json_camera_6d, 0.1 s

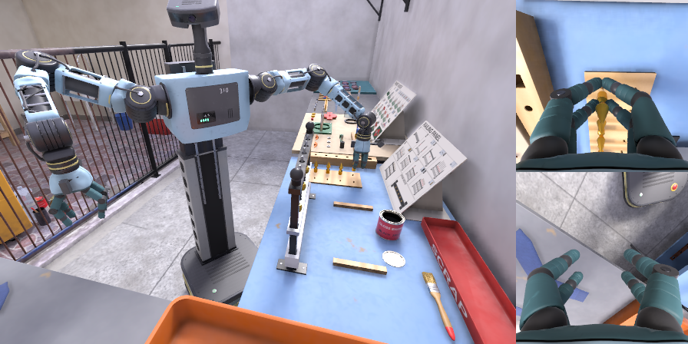R -456 110 662, 3 88 47, 93 -20 31, 59, tips 19 -38 131, 19 37 131, -19 37 131, -19 -37 131. L 484 -33 1200, 4 88 47, -25 47 -85, 0, tips 18 6 130, 19 -7 130, -19 -11 131, -19 12 131. Base. Camera 618, -3 -88 -47
{"right": {"position": [-0.456, 0.110, 0.662], "rotation": [-0.365, -0.431, 0.825, 0.930, -0.200, 0.308], "gripper": 0.059, "thumb": [0.019, -0.038, 0.131], "index": [0.019, 0.037, 0.131], "middle": [-0.019, 0.037, 0.131], "ring": [-0.019, -0.037, 0.131]}, "left": {"position": [0.484, -0.033, 1.200], "rotation": [0.967, 0.088, -0.241, -0.253, 0.466, -0.848], "gripper": 0.000, "thumb": [0.018, 0.006, 0.130], "index": [0.019, -0.007, 0.130], "middle": [-0.019, -0.011, 0.131], "ring": [-0.019, 0.012, 0.131]}, "base": [0.000, 0.000, 0.000]}

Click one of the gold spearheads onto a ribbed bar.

{"right": {"position": [-0.456, 0.110, 0.662], "rotation": [-0.365, -0.431, 0.825, 0.930, -0.200, 0.307], "gripper": 0.059, "thumb": [0.019, -0.038, 0.131], "index": [0.019, 0.038, 0.131], "middle": [-0.019, 0.038, 0.131], "ring": [-0.019, -0.038, 0.131]}, "left": {"position": [0.484, -0.045, 1.194], "rotation": [0.967, 0.091, -0.238, -0.253, 0.465, -0.848], "gripper": 0.000, "thumb": [0.018, 0.004, 0.129], "index": [0.019, -0.003, 0.128], "middle": [-0.019, -0.003, 0.128], "ring": [-0.019, 0.004, 0.129]}, "base": [0.000, 0.000, 0.000]}
